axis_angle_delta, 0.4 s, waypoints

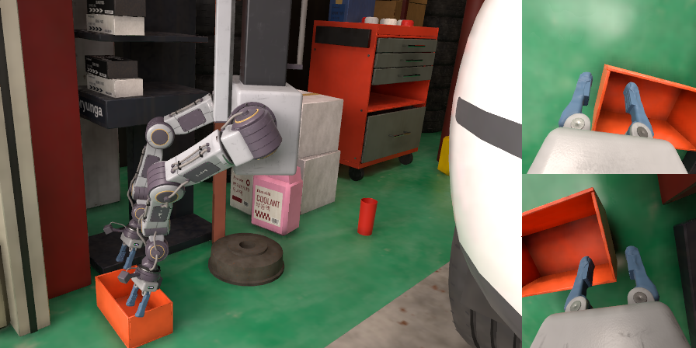R 396 -188 134, 32 19 -93, 50 -87 0, 46. L 331 68 135, 33 19 -93, 50 -87 0, 46. Base. Camera 190 1206 923, -16 -93 -32, -99 15 6

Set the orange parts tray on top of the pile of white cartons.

right position: -0.5 0.0 -3.9; rotation: -0.39 -0.92 0.02 0.4; gripper: 0.6
left position: -0.5 0.0 -4.0; rotation: 0.81 0.22 0.54 0.1; gripper: 0.6
base: 0.0 0.0 0.0
